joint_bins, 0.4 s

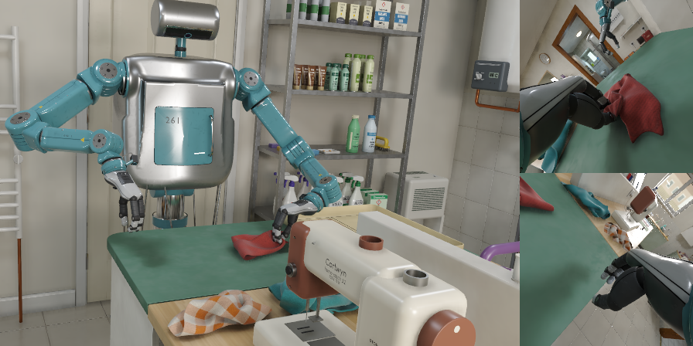R joints 35 55 -47 115 40 -61 34, 463 -249 958, 0 0 -100, 96 29 0, 36, tips 15 22 124, 21 72 126, 4 72 126. L joints 33 33 -32 67 -76 62 96, 493 181 892, 11 -41 -91, -24 88 -42, 0, tips 15 -40 124, 21 -56 126, 4 -54 125. Torso joints 403. Base. Camera 1829 -558 1417, -88 43 -21, 43 90 7

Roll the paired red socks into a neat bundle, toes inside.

128 128 128 128 128 128 128 94 128 128 128 128 128 128 128 128 128 128 128 128 128 128 128 128 95 128 137 128 128 122 127 128 123 127 128 128 128 128
